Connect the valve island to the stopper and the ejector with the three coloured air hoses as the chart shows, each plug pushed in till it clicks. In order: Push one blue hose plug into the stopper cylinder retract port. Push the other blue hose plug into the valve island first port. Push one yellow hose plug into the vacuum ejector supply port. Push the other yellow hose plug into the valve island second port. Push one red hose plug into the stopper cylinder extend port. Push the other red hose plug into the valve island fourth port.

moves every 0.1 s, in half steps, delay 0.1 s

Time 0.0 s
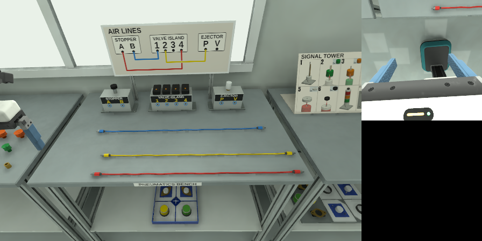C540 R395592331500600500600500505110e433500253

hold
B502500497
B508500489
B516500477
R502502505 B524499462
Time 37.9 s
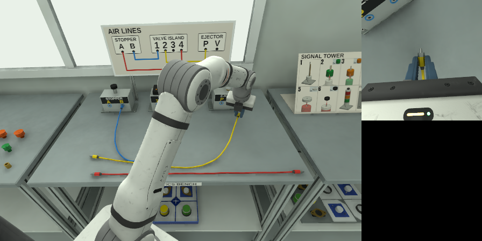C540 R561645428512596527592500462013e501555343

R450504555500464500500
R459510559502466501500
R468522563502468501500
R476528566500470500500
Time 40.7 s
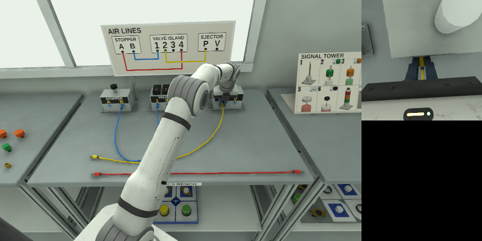C540 R550653457500596529600500499013e504574362

hold
R500500494
hold
hold
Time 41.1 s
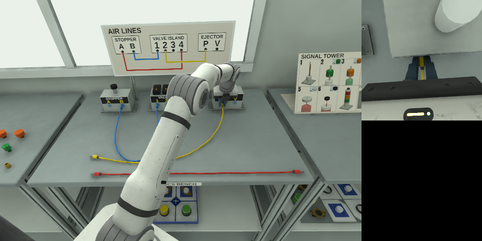C540 R550653457500595531600500499013e504573361

R501498498500500500500
hold
hold
hold
R500498500
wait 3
R500498500500500500513
hold
hold
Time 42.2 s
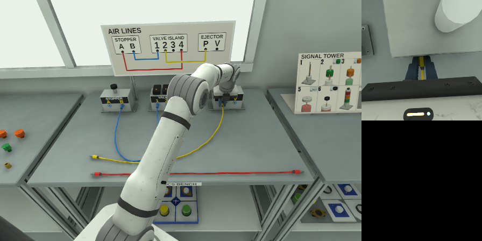C540 R550653457500595530600500499017e504573361

hold
hold
hold
R498480488498496499504
R490458477498492499500
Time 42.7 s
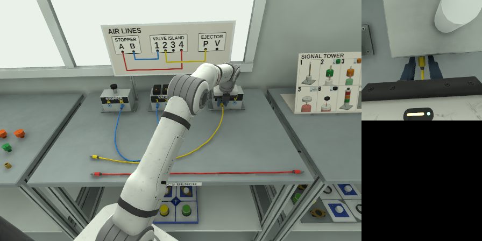C540 R550653457500595530600500499030e504573361

R466444461500486500500
R439450454500478500500
R416470451500474500500
R403490451500474500500
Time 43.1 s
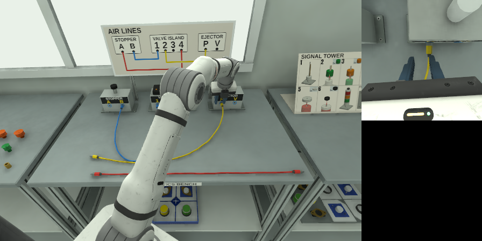C540 R542642449497595530599500512030e497560352

R399502451498474499500
R397502450497474501500
R399504451499474502500
R399504451500472500500
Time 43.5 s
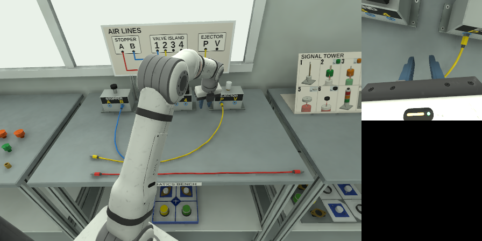C540 R520643439491595528595500530030e486550343

R396504452500472500500
R396502452499474502500
R399502451499474502500
R399504451497474501500
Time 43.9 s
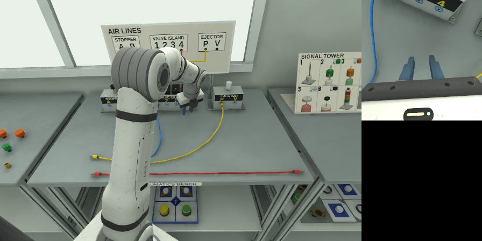C540 R499643429486595527588499548030e477543334

R398504453498474499500
R399504451500472500500
R399502451499472502500
R399502451499474502500
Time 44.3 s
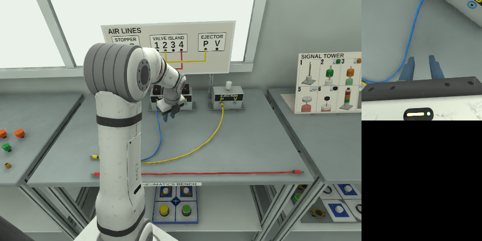C540 R477644418482596523577499564030e470539326

R399504451499474502500
R399504451500474500500
R399504451500474500500
R399504451499472502500
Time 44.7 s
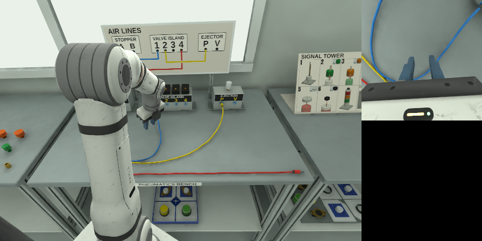C540 R456645409478596519563499577030e464537319

R399502451499472502500
R399502451499474502500
R399504451500474500500
R401508452499474502500
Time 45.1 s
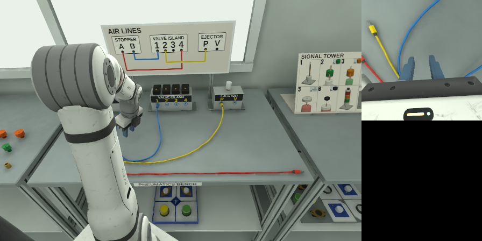C540 R435646398474596514547499588030e459535314

R406514456499476502500
R411520458499476502500
R417528460500478500500
R426536464500482500500
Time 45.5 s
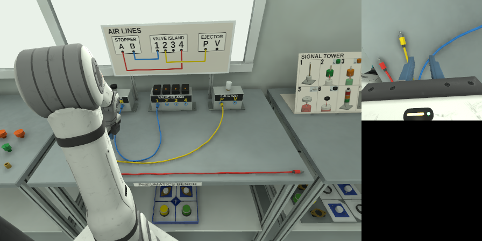C540 R415649389472596510531499595030e455536314

R443536471499486502500
R461530480499488502500
R478516491
hold
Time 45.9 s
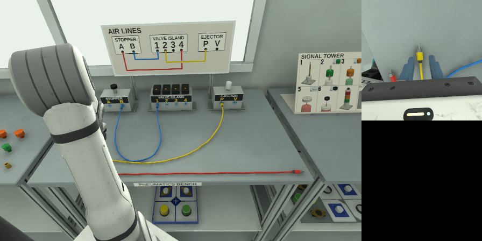C540 R404656383471596507521499598030e451537317

R500500500
hold
R500502500
R499516502500502500500
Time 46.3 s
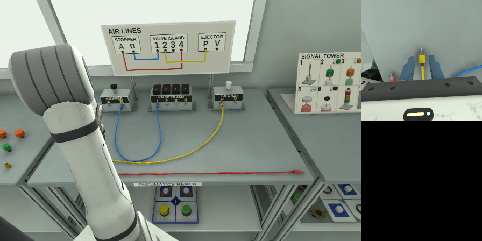C540 R404656383471596507521499598030e451537318

R500530500500504500500
R500536500
R500530500
R500518500
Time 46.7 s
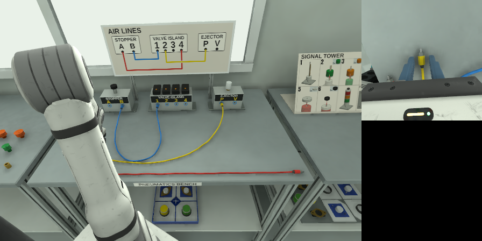C540 R404662383471596507523500597030e448539322

hold
hold
R500502500498500499491
R500500500498500499470
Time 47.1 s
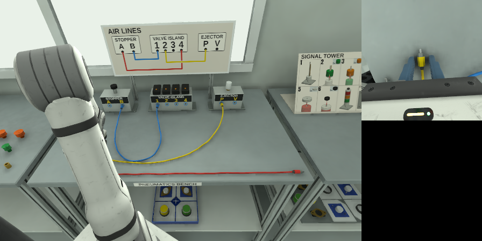C540 R404663383471595507523500597030e448539322

hold
hold
R500498500
hold
